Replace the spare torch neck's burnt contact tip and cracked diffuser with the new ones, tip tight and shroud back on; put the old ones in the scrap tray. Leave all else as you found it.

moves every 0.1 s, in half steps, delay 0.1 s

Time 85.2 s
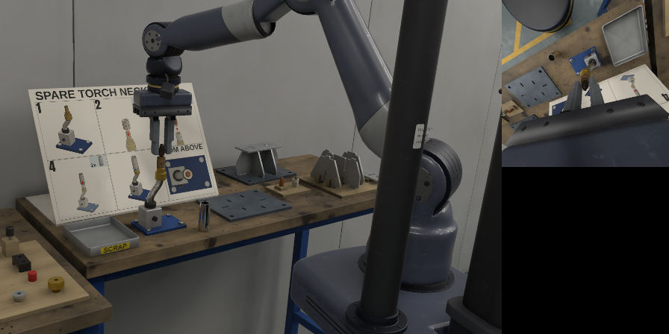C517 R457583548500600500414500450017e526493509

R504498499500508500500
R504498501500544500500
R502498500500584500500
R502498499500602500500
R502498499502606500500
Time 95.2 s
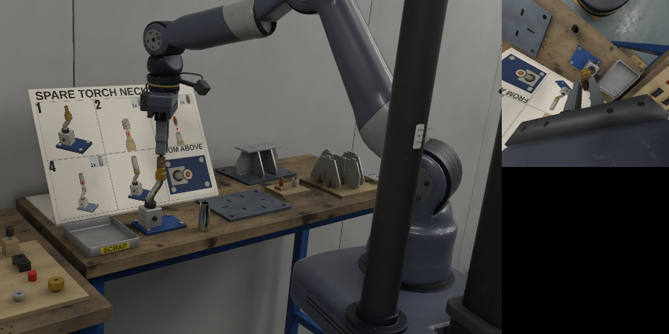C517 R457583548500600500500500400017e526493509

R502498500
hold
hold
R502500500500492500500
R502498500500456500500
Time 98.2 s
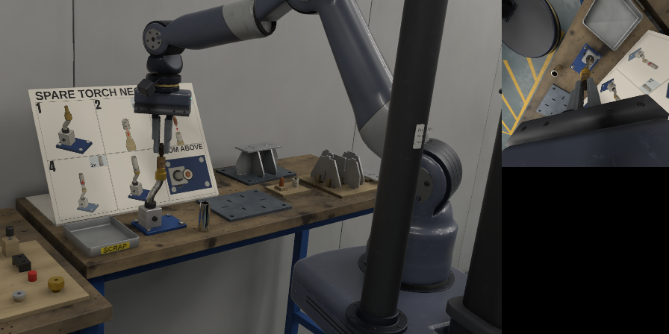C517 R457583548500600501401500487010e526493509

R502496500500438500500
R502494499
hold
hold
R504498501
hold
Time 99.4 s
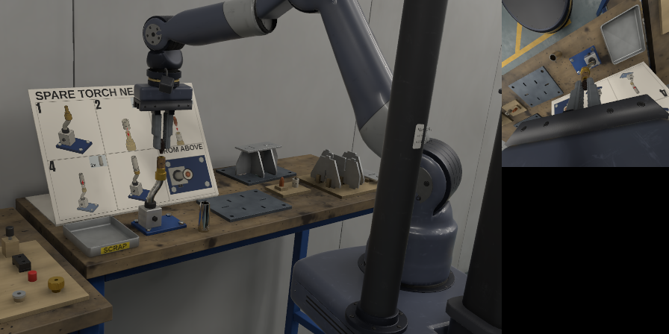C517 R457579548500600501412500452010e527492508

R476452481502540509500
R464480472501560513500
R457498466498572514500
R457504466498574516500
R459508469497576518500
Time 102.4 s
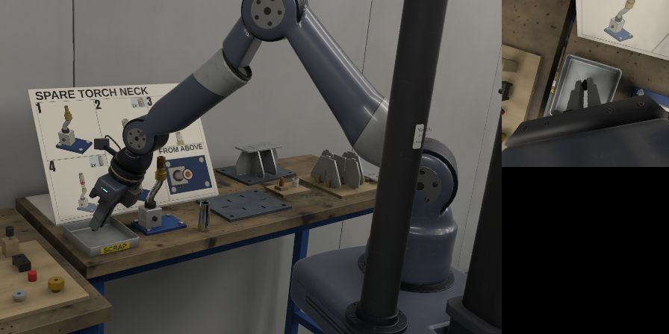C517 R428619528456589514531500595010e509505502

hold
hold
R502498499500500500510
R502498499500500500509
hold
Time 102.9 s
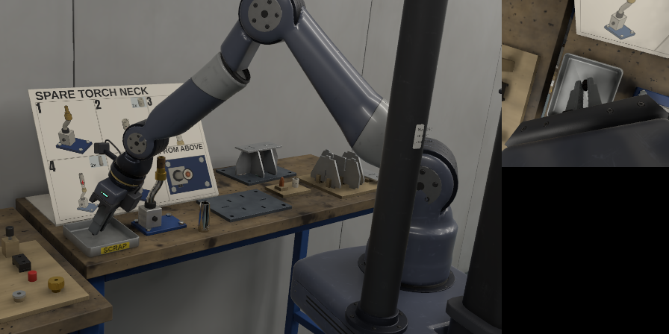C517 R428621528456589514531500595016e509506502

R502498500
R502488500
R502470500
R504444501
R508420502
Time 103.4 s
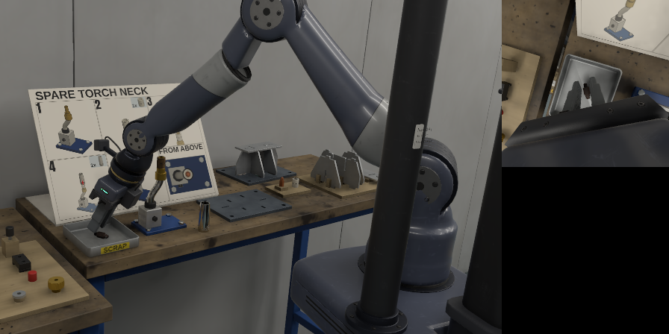C517 R428618528456589514531500595019e510504502

R513400507499504498500
R519392513499508498500
R527392517499510498500
R530392518497510495500
R537396526497512495503
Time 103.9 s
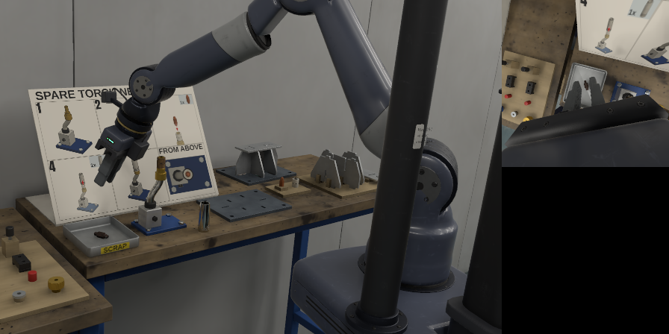C517 R431592531458589516535500594019e523492499

R549406535499512496500
R565426546500512494506
R579454555497514495500
R578496557497512495503
R566540548499508496500
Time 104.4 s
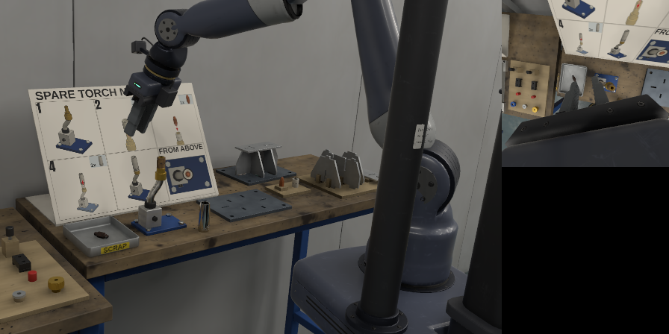C517 R446570542464591518546500589027e539483498

R544568530
R521574514
R505562503500502500500
R502542500
R502522499
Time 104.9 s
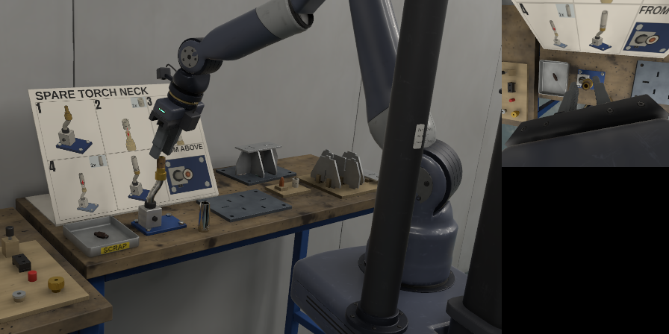C517 R456586549466592519550500587030e538484502

R502508499
hold
hold
R502498500500500500481
hold
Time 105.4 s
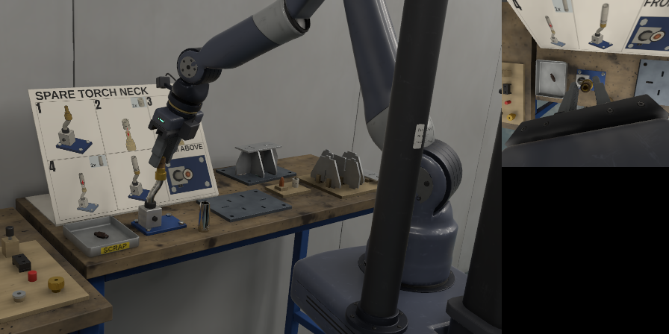C517 R456589549466592519550500587030e536485503

hold
R504498499
hold
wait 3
R502482499
R502464499
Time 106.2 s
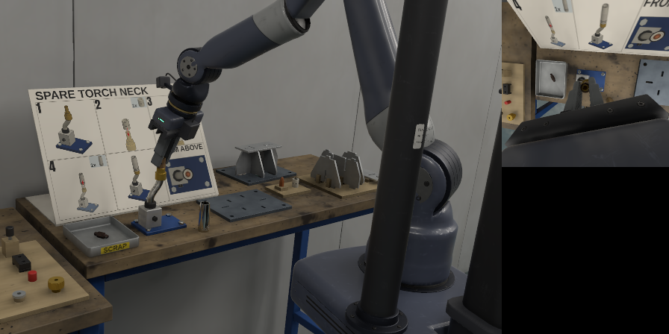C517 R456589549466592519550500587016e536485503

R502442499
R499426496
R486422474500496500500
R470434447500490500500
R454470420500486500500
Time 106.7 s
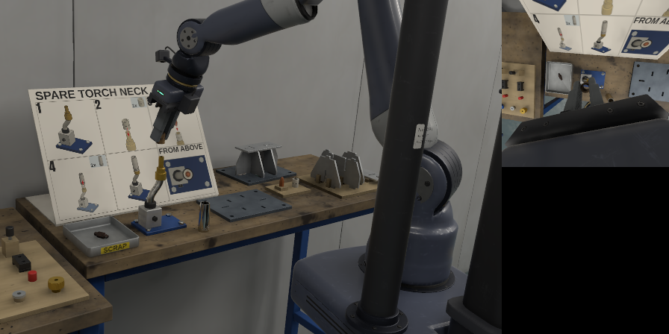C517 R455573547466592519549500587016e542482499

R447512410500484500500
R451552419500482500500
R462578432500482500500
R470596447500484502500
R476602457500484502500
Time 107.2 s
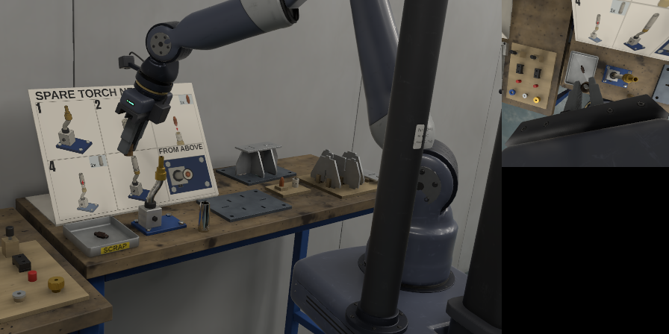C517 R442579525465592514535499594016e534484494

R483602469500488502500
R491594479500492502500
R497568489500494500500
R501542496
R502520499
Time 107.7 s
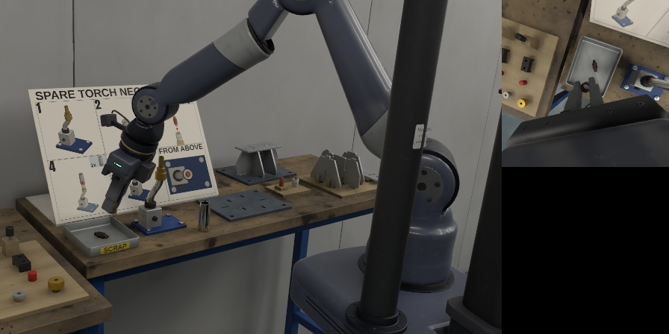C517 R437605517463592510526499597016e520493495

hold
hold
hold
R502518500
R502540500
R502552500
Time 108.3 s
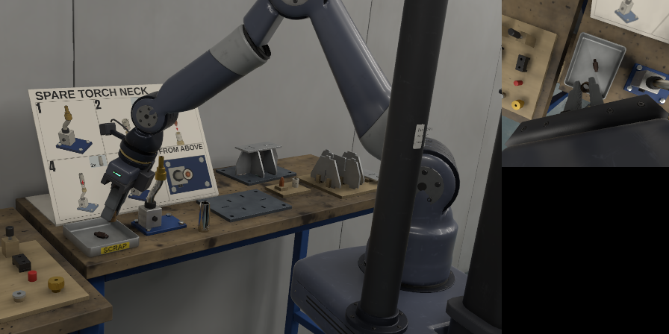C517 R437609517463592510525499597016e518495496

R504550501
R504540501
R502524500
R502510500
hold
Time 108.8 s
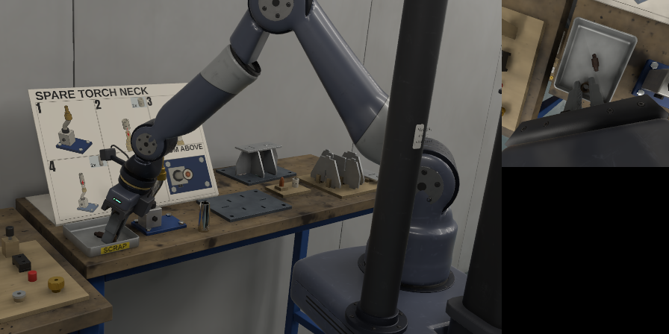C517 R437621517463592510525499597016e512501498

hold
hold
R502498499500500502510
hold
R502498500500500500500
hold
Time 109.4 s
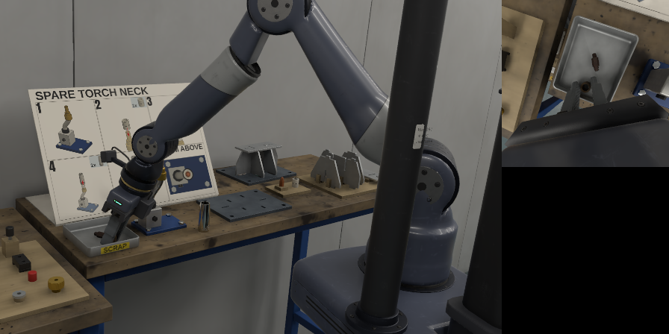C517 R437622517462592510525500597026e511501498

R502486499
R502464499
R504434501
R505406503500502500500
R525400517498506500500
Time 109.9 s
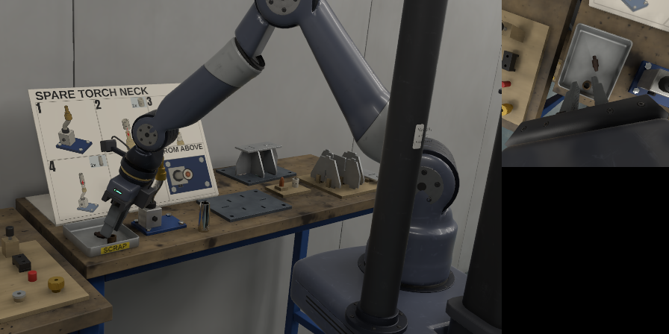C517 R437614517462592510525500597026e516497497

R558414540499514498500
R586446559497520495500
R597476571497524495500
R602492576499526498500
R606494577499526498500
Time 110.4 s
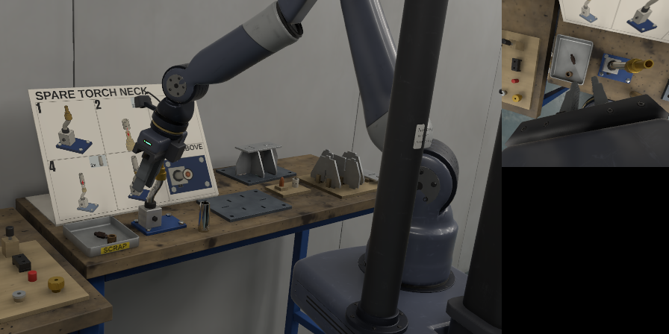C517 R453595529466593514539501592026e534485498

R606494577499526496500
R603496580501528496500
R602496584500528498500
R597494587500526498500
R596494593500526498500
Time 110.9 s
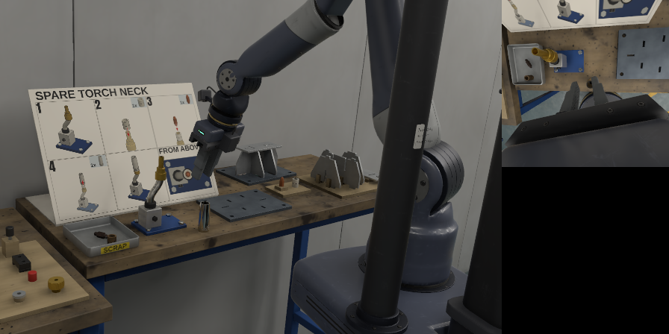C517 R481594551472594520560501580026e547480502

R591496594500528498500
R585496596500528498500
R581494601502528499500
R578494607502526499503
R575494610504526499500
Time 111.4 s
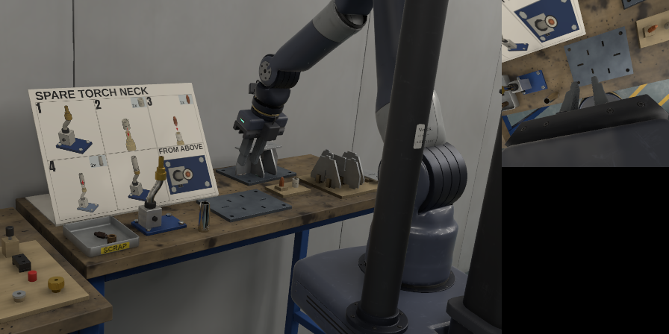C517 R505592577479594526579500562026e555481509

R572496612504528499500
R571494611504528501500
R568494613504526501500
R568494613504526501500
R565504608504526501500
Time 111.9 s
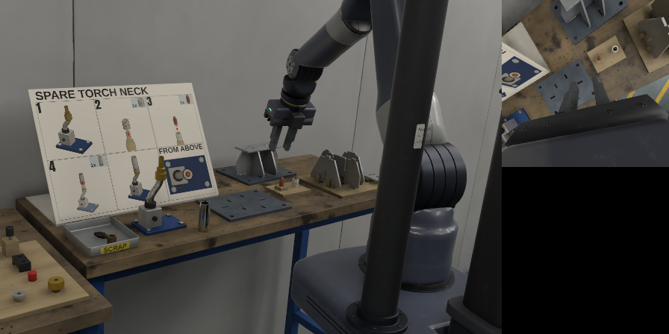C517 R524591607486593533591500541029e558486523

R559520594506522501500
R542534569506516501500
R522540535
R506532510
hold
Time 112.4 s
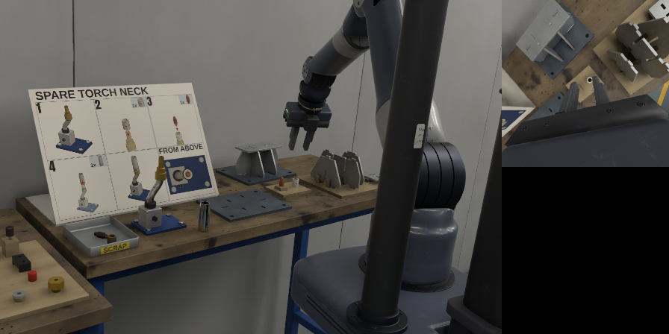C517 R537597628490592537597500525029e561495538

R500502498
hold
hold
R500498498500502500500
hold
R500498498500500500500
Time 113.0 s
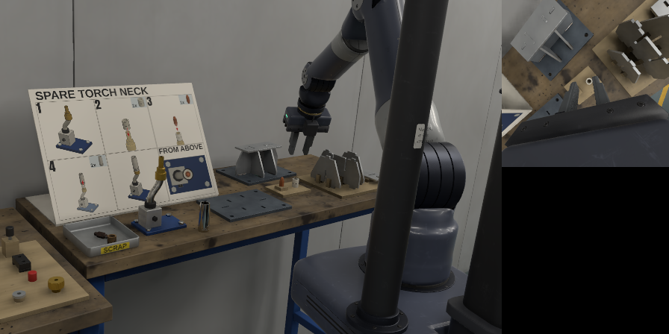C517 R537599628491592538597500524029e560496538

hold
hold
R502514500
R502534500
R504558501
R504570501
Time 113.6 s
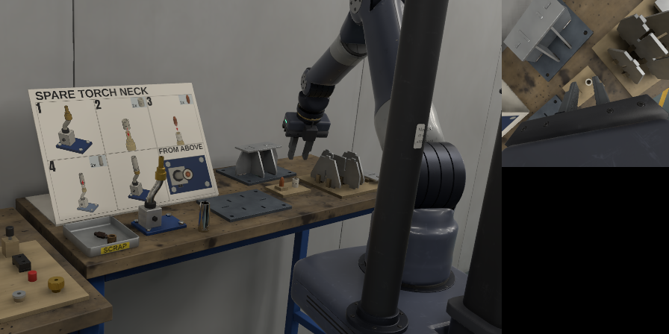C517 R537604629491592538597500524029e560497540

R502566500
R500552498
R501538496
R500524498
R502512499
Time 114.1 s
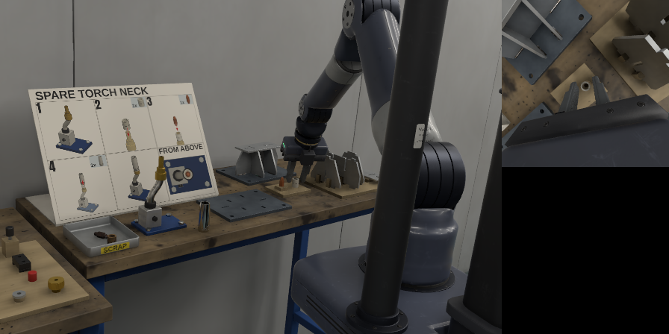C517 R538619629491592538597500524029e558505547

hold
hold
R500498498
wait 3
R500498498500500500483
hold
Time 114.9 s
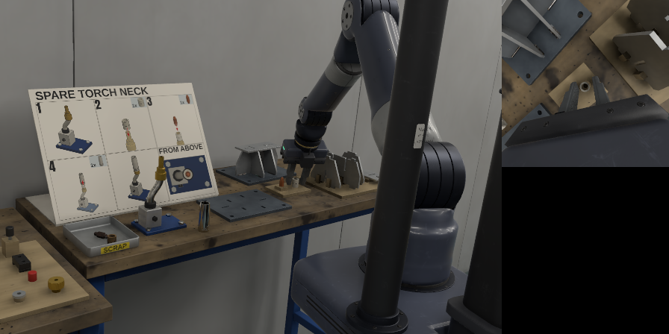C517 R538620629491592538597500524028e558506548

hold
hold
hold
R502498499500500500495
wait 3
R500478498
R499454498
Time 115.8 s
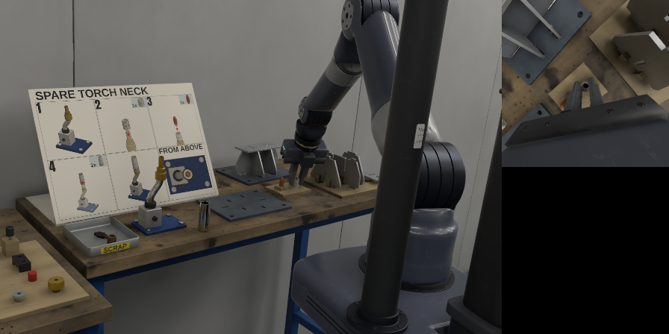C517 R538620629491592537597500524016e558506548

R490426489500496500500
R477410476500492500500
R456414454498486500500
R438430436496482499500
R428438428496478499500
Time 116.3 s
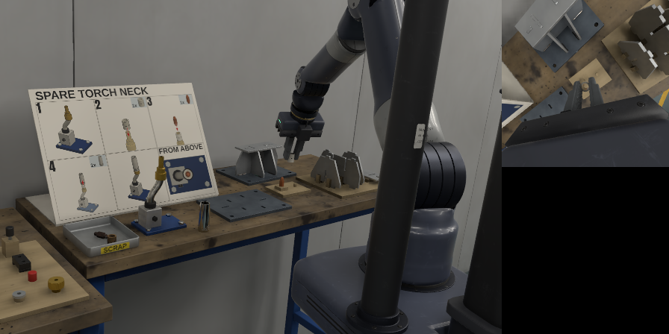C517 R530600622488592536595500532016e558495537

R426440425498478500500
R426440425498478500500
R426442425498476500500
R424442425498476500500
R424442425498478501500
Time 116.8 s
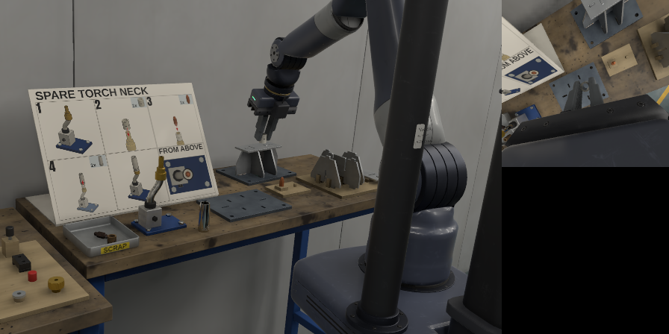C517 R510583601482593532586499551016e555485520

R425446423498476501500
R425452423498476501500
R419458421500476502500
R416466418500476502500
R418476419500476502500
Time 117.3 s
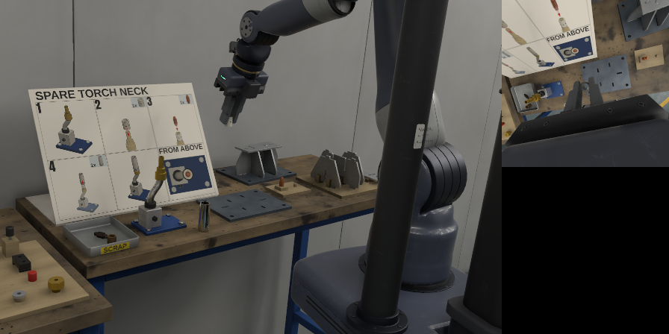C517 R488570580475593526573500569016e553480507

R416482418501478502500
R414488416501478502500
R416496416501476502500
R418504419501478502500
R428514428501480502500
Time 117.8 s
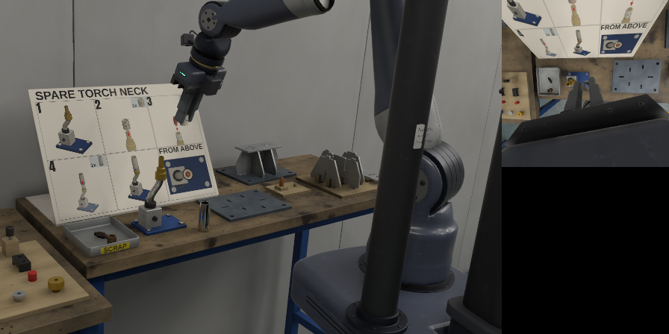C517 R464567557469593522556499583016e548480500

R456536456500488502500
R486552484
R502546499
R504528501
R504514501
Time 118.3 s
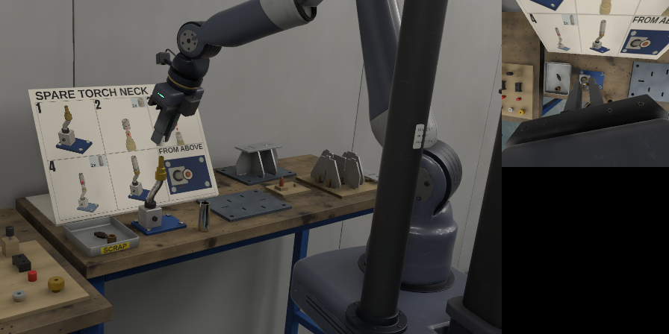C517 R456577549467592520550500586016e541482500

hold
hold
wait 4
R504500499
R504504499
R504506499
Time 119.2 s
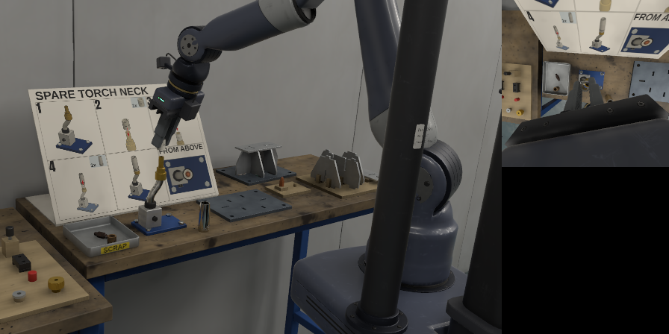C517 R456579549467592520550500586016e540483501

R504508499
R504508499
R502508500
R502506500
R502506500
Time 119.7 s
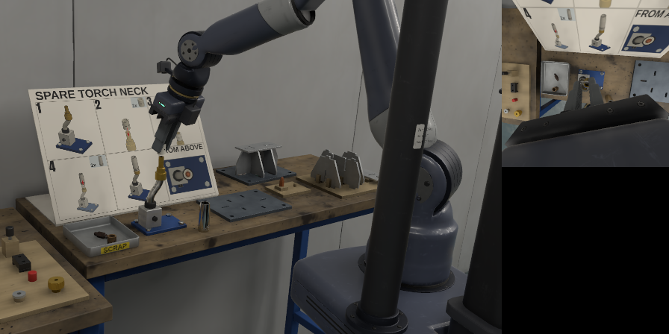C517 R456581549467592520550500586016e540483501

R502506499
R502506499
hold
R504502501
R504504501
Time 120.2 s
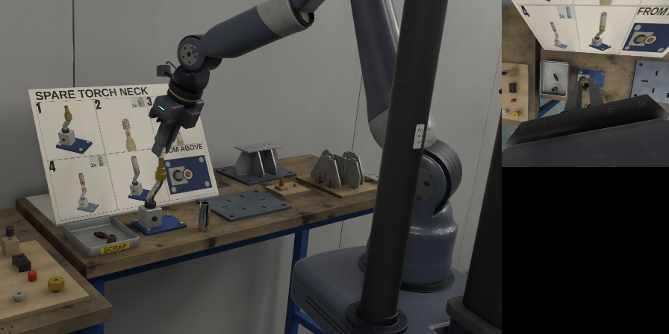C517 R456583549467592520550500586016e539484502

R502508500
R502508500
R502508499
R502508499
R502508500
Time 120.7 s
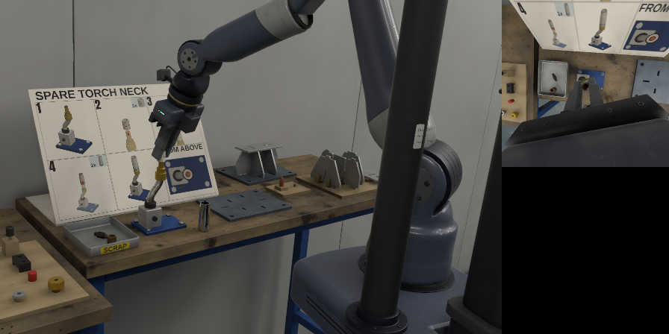C517 R456585549467592520550500586016e538484502

R502508500
R502508500
R502508500
R502508500
R502508500
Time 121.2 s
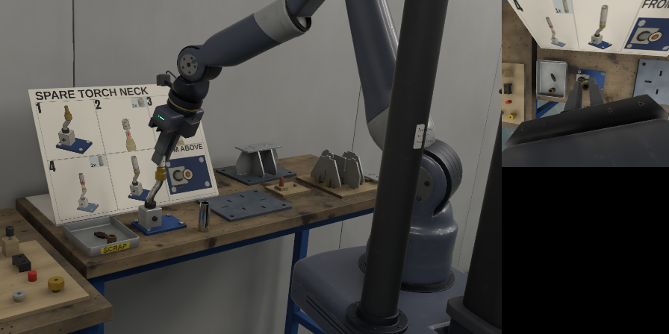C517 R456588549467592520550500586016e537485503

hold
hold
R502500500500498500511
hold
hold
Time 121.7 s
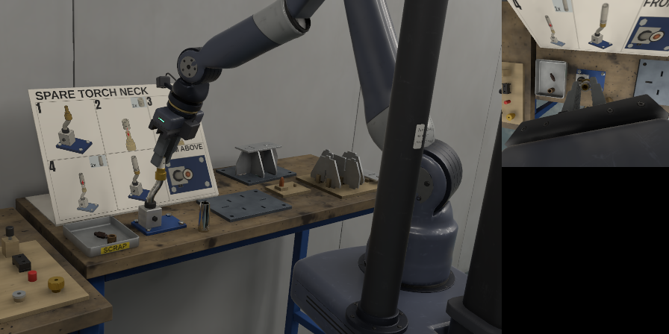C517 R456589549467592519550500587025e536485503

hold
R502494499
R502476499
R504452501
R509424506
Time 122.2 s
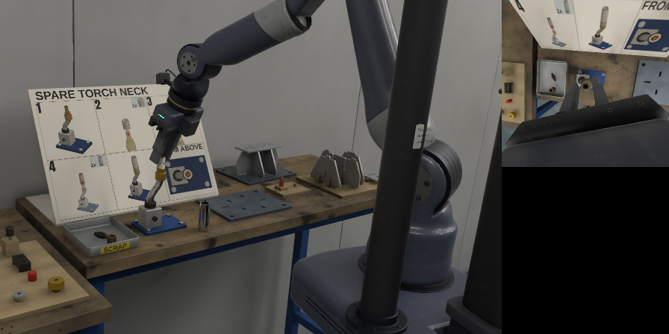C517 R456586549467592519550500587027e537485503

R520410518499500498500
R549446544496500493500
R573492570494498490500
R584520584495496488500
R588530585495496488500
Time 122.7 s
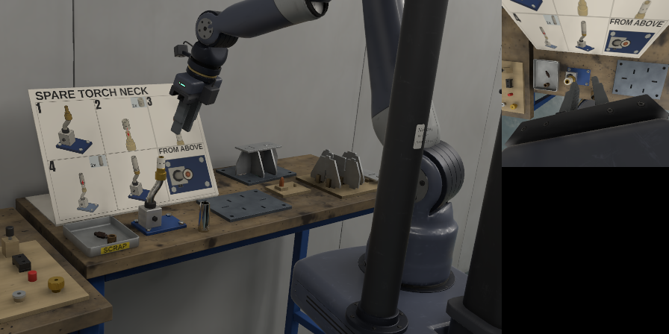C517 R468573561472595516549500587027e545481503

R586532582495498488500
R586532582495498488500
R586532584495498488500
R584532584495498486500
R586532582495498486500
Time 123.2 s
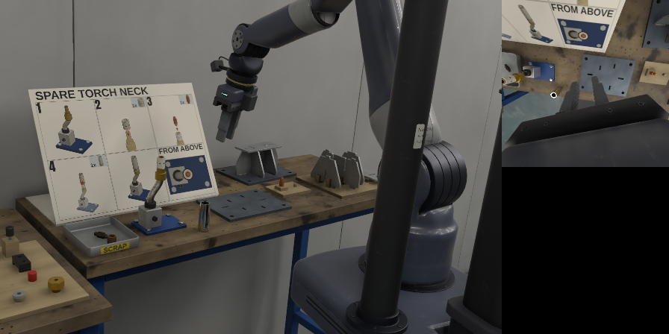C517 R491582584482598510546500589027e547485516

R586530582495496488500
R588530585493496488500
R584530582493498488500
R586532584495498486500
R581534579497498489500
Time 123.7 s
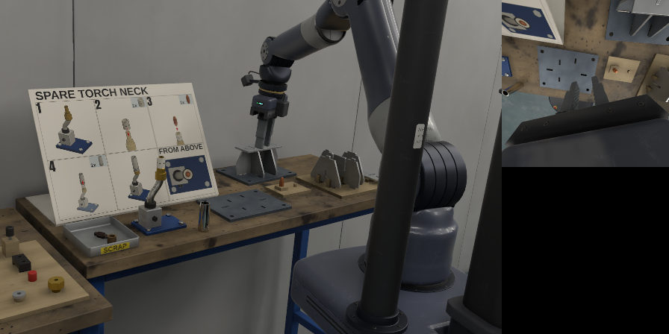C517 R515591607493600503543500590027e550494533

R568552565496498491500
R548566545498498493500
R527562523499498496500
R509542506500500498500
R502522499
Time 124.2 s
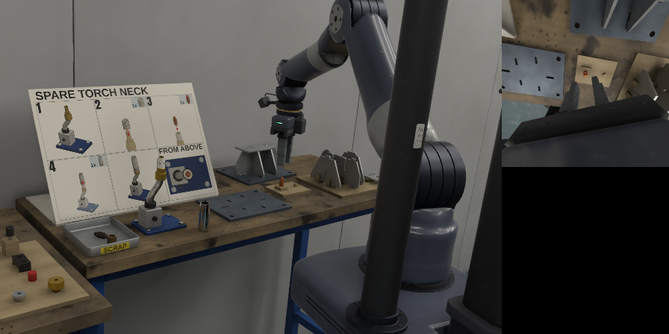C517 R528606620500600500542501591027e552507548

R500506498
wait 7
R500498498
hold
hold
hold
R500504498500484500500
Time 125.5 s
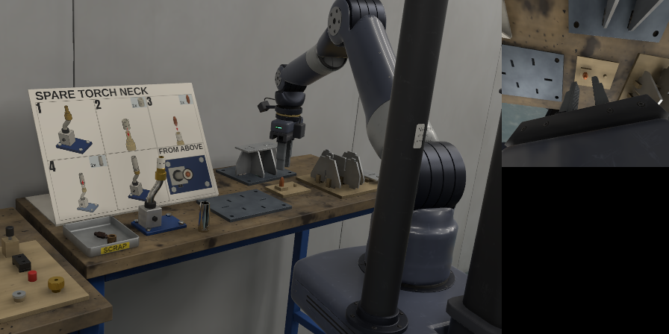C517 R528608620500600500542500591027e552509549

R501510496500466500500
R501518496500448500500
R500522498500432500500
R500526498500424500500
R500524498502424500500
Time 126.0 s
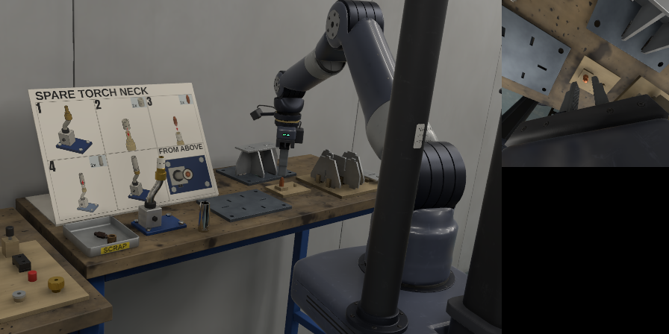C517 R528613620500600500498500600027e551510550

R500526498501426502500
R502524499500430502500
R502518499500448500500
R502510499500464500500
R500504498500482500500
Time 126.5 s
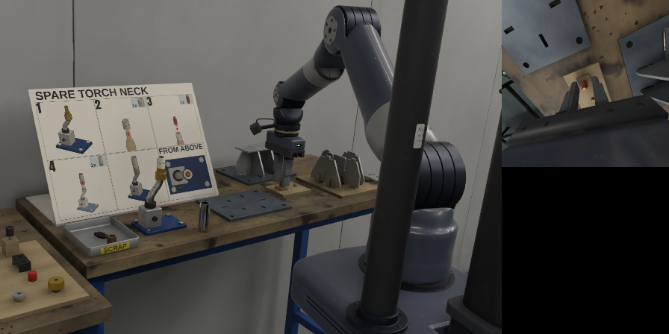C517 R528619620500600500442500582027e551513552

hold
hold
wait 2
R502498499500500500489
R503498497
hold
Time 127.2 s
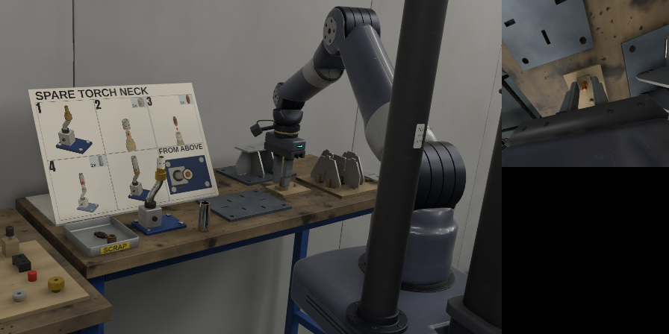C517 R528619620500600500438500579022e551514553

hold
R500498498502500500484
hold
R502498499500500500500
hold
